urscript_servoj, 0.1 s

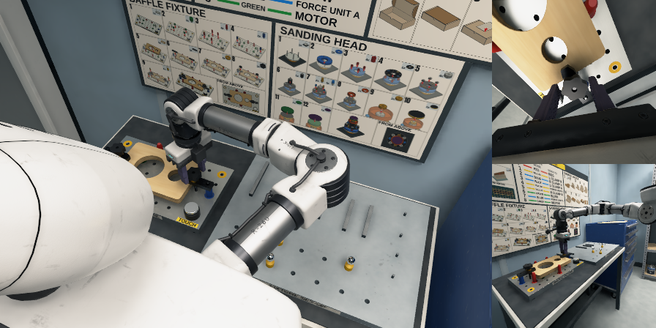R joints 31 100 -94 109 -82 83 8, 673 192 100, 0 0 -100, 94 -34 0, 48. Torso joints 556. Base. Camera 97 -208 887, 62 27 -74, 39 -92 0
servoj([0.5350, 1.7451, -1.6353, 1.9074, -1.4276, 1.4551, 0.1378])
rq_move(143)
set_torso([0.556])
set_base([0.000, 0.000, 0.0000])

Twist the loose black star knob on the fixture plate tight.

servoj([0.5367, 1.7255, -1.6209, 1.9084, -1.4427, 1.4739, -0.3387])
